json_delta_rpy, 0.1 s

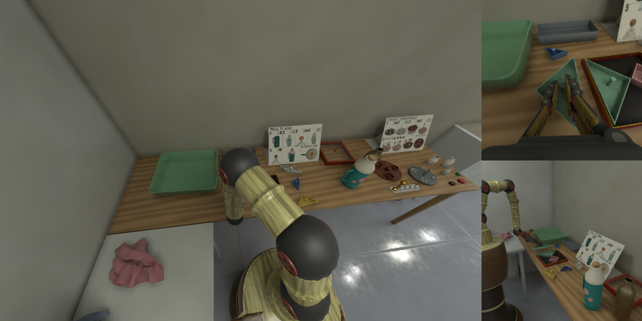R 575 84 866, 79 -16 -59, -20 -98 0, 14. Base. Camera 53 175 1779, 64 -16 -75, -23 -97 0

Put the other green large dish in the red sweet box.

{"arm": {"position": {"x": 0.4, "y": 0.2, "z": -0.3}, "grip": 0.00}}
